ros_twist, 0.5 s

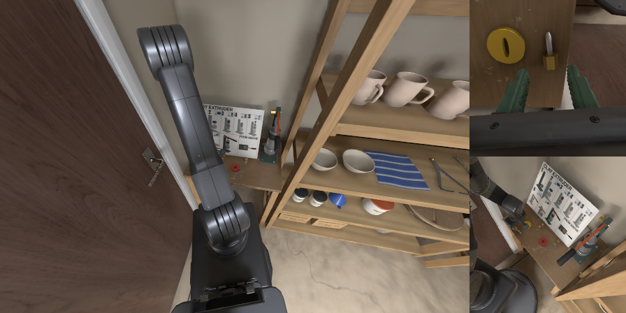R 435 81 83, 3 13 -99, -98 19 0, 44. Camera -93 -9 794, 62 -9 -78, -14 -99 0

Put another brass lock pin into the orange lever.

twist: {linear: {x: -0.005, y: 0.007, z: -0.005}, angular: {x: 0.01, y: 0.00, z: 0.00}}
gripper: {position: 0.042}
